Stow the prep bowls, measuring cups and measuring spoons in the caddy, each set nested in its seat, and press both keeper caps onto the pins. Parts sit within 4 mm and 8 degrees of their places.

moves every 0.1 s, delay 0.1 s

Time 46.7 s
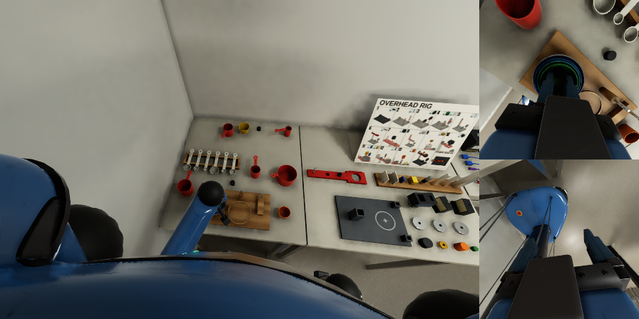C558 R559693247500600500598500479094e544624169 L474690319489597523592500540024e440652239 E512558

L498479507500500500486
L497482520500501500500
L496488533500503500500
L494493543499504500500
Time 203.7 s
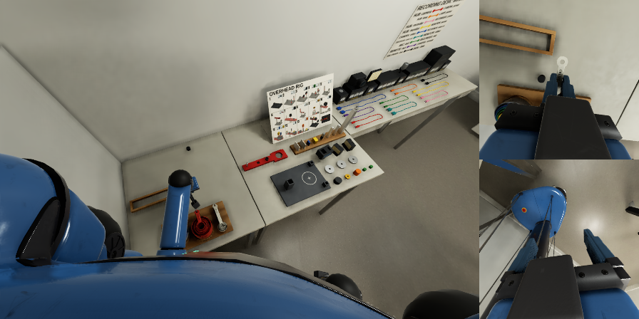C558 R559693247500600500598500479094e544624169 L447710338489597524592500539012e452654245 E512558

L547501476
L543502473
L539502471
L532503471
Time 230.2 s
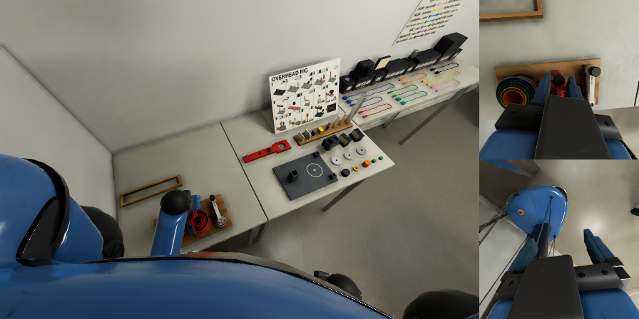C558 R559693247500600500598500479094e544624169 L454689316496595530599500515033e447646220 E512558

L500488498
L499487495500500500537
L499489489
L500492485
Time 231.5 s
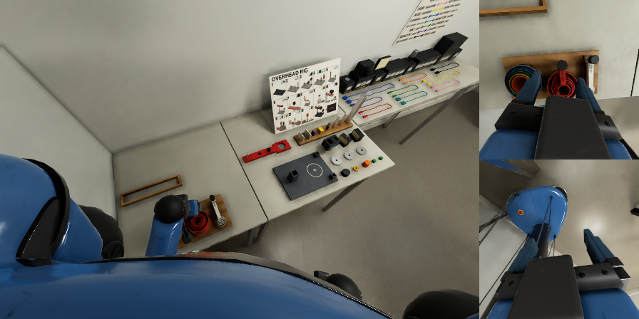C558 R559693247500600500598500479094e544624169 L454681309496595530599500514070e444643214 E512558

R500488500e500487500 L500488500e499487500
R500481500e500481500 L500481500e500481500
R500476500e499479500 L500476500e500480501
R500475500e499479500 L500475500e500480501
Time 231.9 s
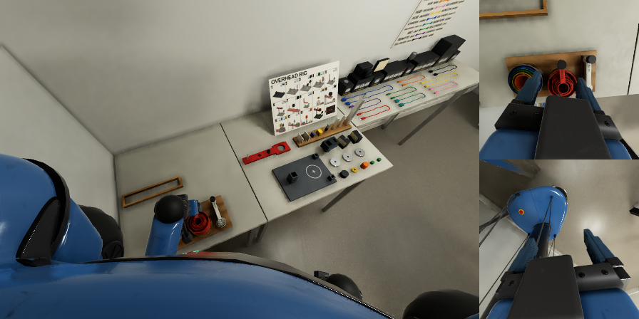C558 R559693246500600500598500479094e544624169 L454681309496595530599500514070e444643214 E512558

R500478500e500479500 L500478500e500480501
R500479500e501479500 L500479500e500480500
R500479500e500480500 L500479500e500480500
R500480500e500480500 L500480500e500480500
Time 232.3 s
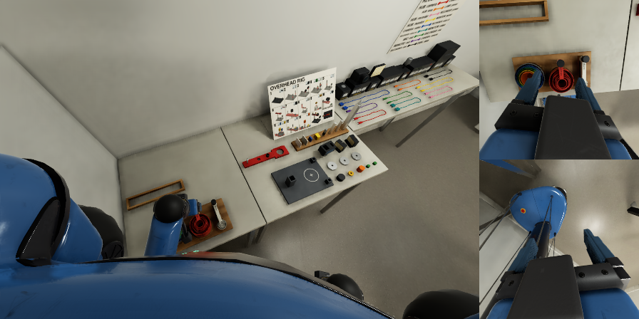C558 R559692247500600500598500479094e544623169 L454680309496595530599500514070e445643214 E512558

R500484500e500480500 L500484500e499479499
R500491500e500485501 L500491500e499483498
hold
hold
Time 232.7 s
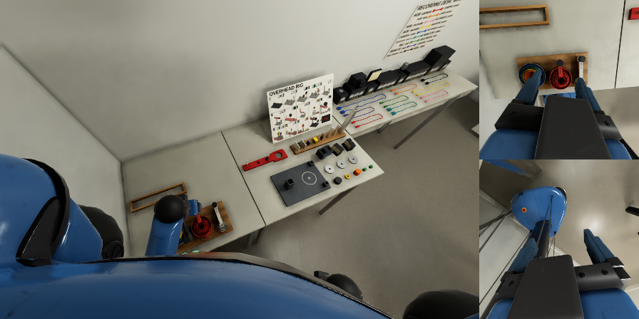C558 R559693246500600500598500479094e544624169 L454681309496595530599500515070e444643214 E512558

hold
hold
hold
hold
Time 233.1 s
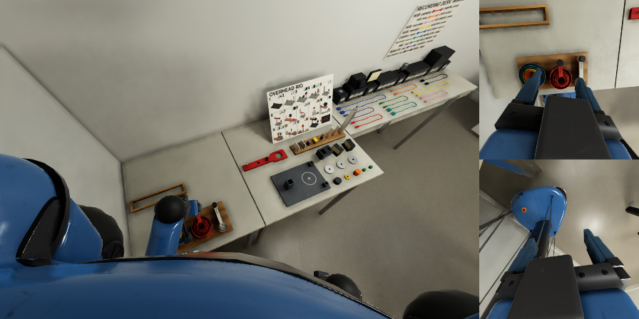C558 R559693247500600500598500479094e544624169 L454682309496595530599500514070e444643214 E512558

hold
hold
hold
hold
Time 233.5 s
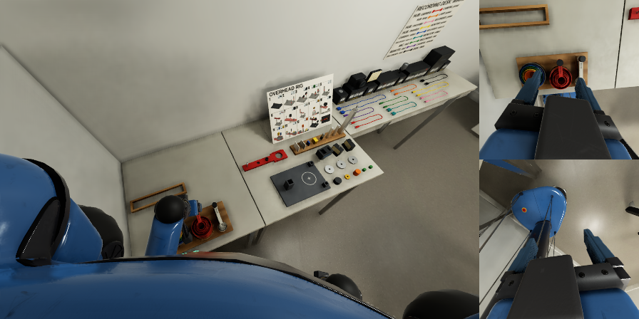C558 R559693247500600500598500479094e544624169 L454681309496595530599500514070e444643214 E512558

hold
hold
hold
hold
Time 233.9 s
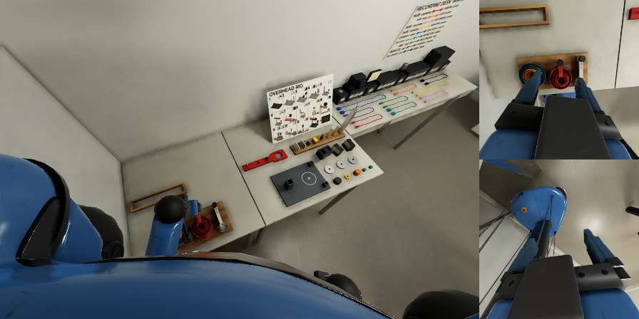C558 R559693246500600500598500479094e544624169 L454681309496595530599500514070e444643214 E512558

done
